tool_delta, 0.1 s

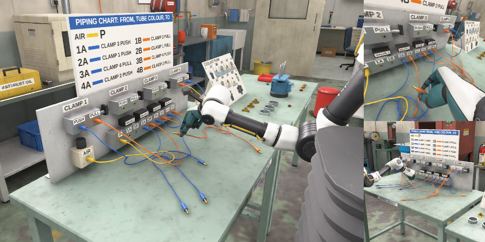R 4 443 958, -47 88 -4, -8 0 100, 0, tips 17 36 124, 16 58 125, 7 45 63, -10 43 56, -22 42 51. Base. Camera 528, 0 38 92, 100 -1 0

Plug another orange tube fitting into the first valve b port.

R510504504494500512499t502511496i502489496m500500500r500500500l500500500 B500500500
